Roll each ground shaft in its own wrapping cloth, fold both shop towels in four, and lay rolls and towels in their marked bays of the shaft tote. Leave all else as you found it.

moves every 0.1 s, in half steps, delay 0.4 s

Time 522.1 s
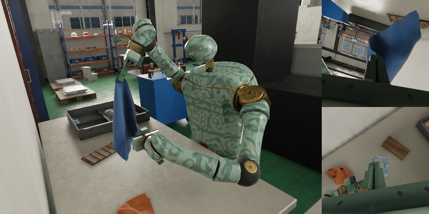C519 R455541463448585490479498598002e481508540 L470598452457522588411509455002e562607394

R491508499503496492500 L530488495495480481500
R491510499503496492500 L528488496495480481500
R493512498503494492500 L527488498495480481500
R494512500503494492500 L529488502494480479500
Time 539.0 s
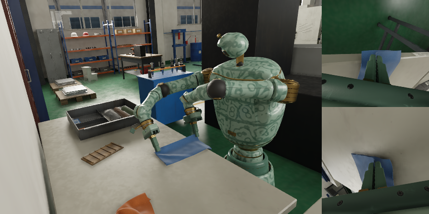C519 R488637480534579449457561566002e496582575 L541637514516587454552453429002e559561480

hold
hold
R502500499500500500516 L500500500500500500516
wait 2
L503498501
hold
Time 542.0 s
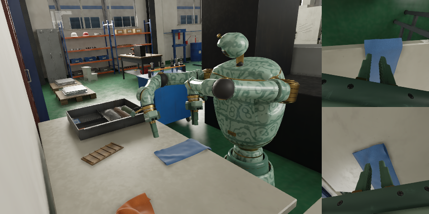C519 R487620487519592466471538588018e495564576 L539619516500596474534475409018e562557463

R507492506505504502500 L505492490
R505496502 L502496495502502499500e503512490
Le499508498
hold
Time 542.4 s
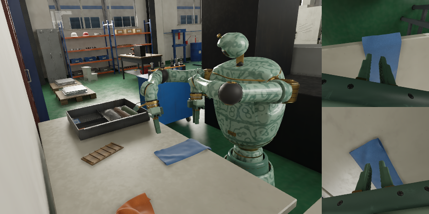C519 R490615490515596476478527594018e496559574 L539615511494599484524486404018e566559453

hold
B498502497
B494507490
B489514479
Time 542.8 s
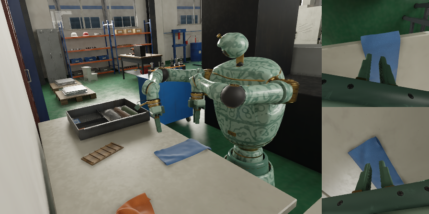C519 R490615490513597478480525595018e496557574 L539614510494599486522488403018e567561450

B483522468
B478529457
B473536448
B470541441
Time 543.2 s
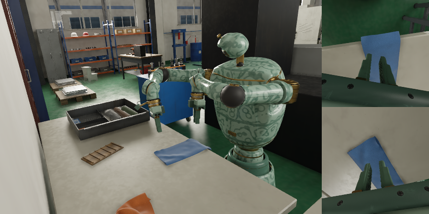C519 R491615491513597478481525595018e498557575 L540614511494599486521488403018e567560450

B467546435
B465549431
B464550430
B465549430
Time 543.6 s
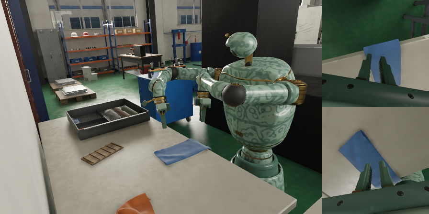C519 R499615503511597476492525597018e515557585 L550614516492599487510488401018e570560453

B466547432
L500500500 B468544437
B471539444
B476533452
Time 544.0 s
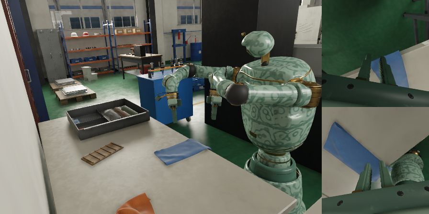C519 R514615518506597475511525596018e546557596 L567614521490599489490488401018e574560456

B480527462
B485519472
B491511483
hold
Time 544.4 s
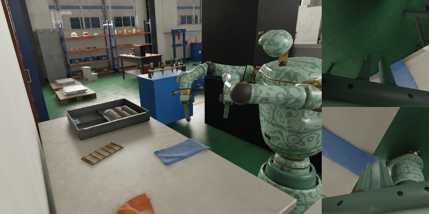C519 R531614530501597474529525593018e577557601 L584614524488599491472488405018e578560458

hold
hold
hold
R504498499497500503528 L499500496497502503528
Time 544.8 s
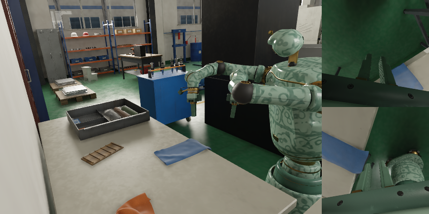C519 R540614535498597474537525590018e592557601 L592614524487599492464488408018e580560459

R501500497493502505500 L495502493494504507500
R501504497490504506500 L492502490491508510500
R502504495488504507500 L489502487487510511500
R504506494485504510500 L485504484484510515500
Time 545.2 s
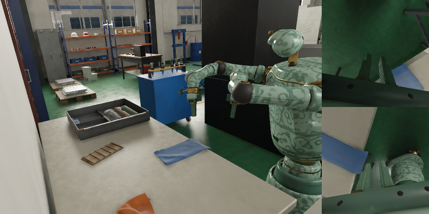C519 R540615535499597474537525590018e592557601 L592614524487599492464488408018e580560459

R503504492483506511500 L485506484484510515500
R504506494483506511500 L487506483484512515500
R504506494483506511500 L485506482484512515500
R504508494483506511500 L485508482483512517500
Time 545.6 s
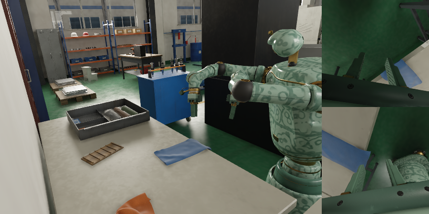C519 R540615534494595468538532587046e593560605 L590614522480597487460480411046e581558460

R503506492483504511500 L485508482483512517500
R503508492483504511500 L485508482484512515500
R503508492483506511500 L485508482484512515500e502500512
R504510494483506511500 L485508484483512517500e503498514
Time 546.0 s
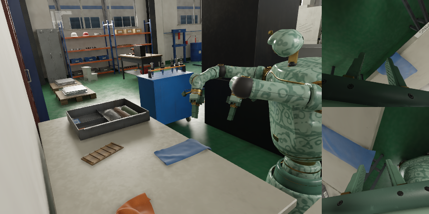C519 R541617533485589457538545581046e597565612 L586616518469592478456465417046e582555463

R502510495483506513500 L485510484483512517500e504498516
R504510494483504513500 L485510482483512517500
R505512492483504511500 L485512482484512515500
R503512492483506511500 L485512482484512515500
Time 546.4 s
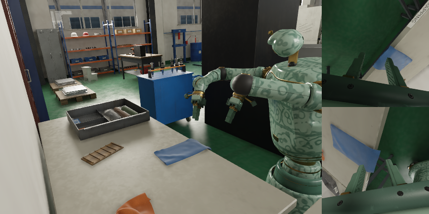C519 R541618531476582447537558573046e600571617 L583618515456585471454451426046e583554465

R503512492483506511500 L485512482484510515500
R504514494483506511500 L485512482484512515500
R504514494483504511500 L485514484485512517500
R504516494483504511500 L485516484483512517500
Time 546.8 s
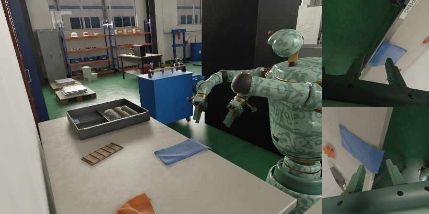C519 R542621530468573439534569564046e604577621 L579620511444575466455437437046e584553468

R502516495483506511500 L485516484482512515500e501516515
R502518495483506511500 L485518482484512515500e501520513
R502518493485506510500 L485520482484512515500
R503520492485506512500 L485520484485512517500
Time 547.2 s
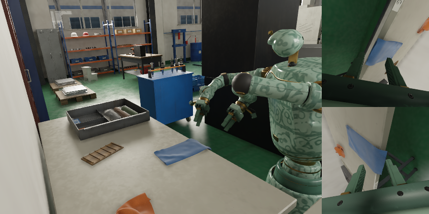C519 R542624529460562432530579554046e608583624 L576623508433564463457426449046e584554471

R504520494483506513500 L487518483484510515500
R504520494483506511500 L487520483484512515500
R502520495483506511500 L485520482484512515500
R502522493483504511500 L483522483485512517500
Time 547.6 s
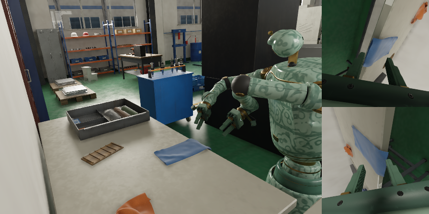C519 R542628528453550428526586543046e612591625 L572627504423551462463415462046e585557475

R503522492483504511500 L485522482483512517500
R503520492483506511500 L485522482482512515500
R504522494483506513500 L485520484484512515500e505530513
R502520495485506510500 L488520485487510511500e502534506
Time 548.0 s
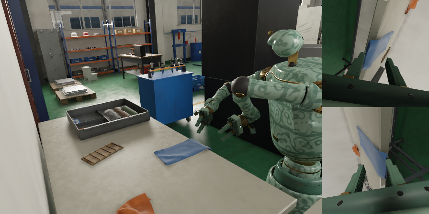C519 R543632526446537424520593531046e617601625 L569632501415538464470408475046e586560479

R502518495487504509500 L491518487489508511500e500534500
R501514497490504506500 L494514490491506510500e494534490
R501510497493504505500 L495510493494504507500e490532480
L499506496496502501500e494520483
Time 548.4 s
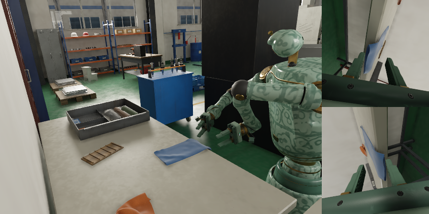C519 R543637525441523423513597519046e623612622 L565637498408523468480403489046e588565484

hold
hold
hold
hold
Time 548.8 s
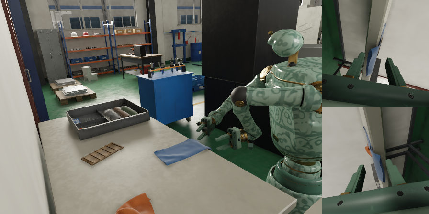C519 R544640524438515423509599512046e627619619 L563640495405515471486401496046e587572482

hold
R499498496 L495498498
R496500491 L490498495
R492502484 L483500494
R486500482 L480500493
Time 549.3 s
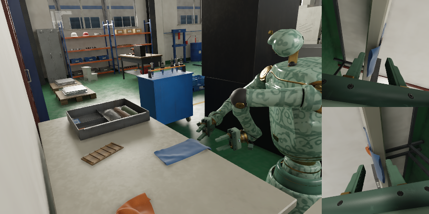C519 R544640524438514423509599511046e627619618 L563640495405515472486401497046e587573481

R486500480 L478500493
R486500480 L476500492
R485502478500498500500 L473500491e489510466
R485502478 L473500491e490508469
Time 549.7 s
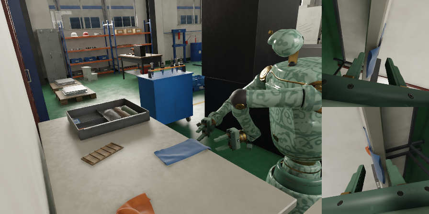C519 R543640522438514423509599511046e626620617 L561640495405515471486401497046e585574478

R486502482 L476500494
R490500485 L481500495501502502500
R493498488 L485500495
R496500491 L490500497
